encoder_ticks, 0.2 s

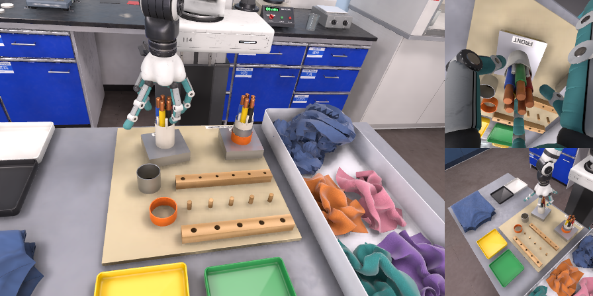R joints 23 12 140 -1 29 -84, 371 -130 152, -1 0 -100, 47 88 -1, 70, tips 0 -43 146, 109 -35 133, 25 35 147, -25 35 146, -111 -36 131. Torso joints 756. Camera 995 -156 548, -74 23 -63, 21 97 11
2305,2184,3636,2042,2378,1092,70,0,-43,146,109,-35,133,25,35,147,-25,35,146,-111,-36,131,756

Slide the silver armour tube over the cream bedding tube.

2304,2136,3632,2043,2431,1093,70,0,-43,146,113,-36,129,25,34,147,-25,34,146,-113,-37,129,756
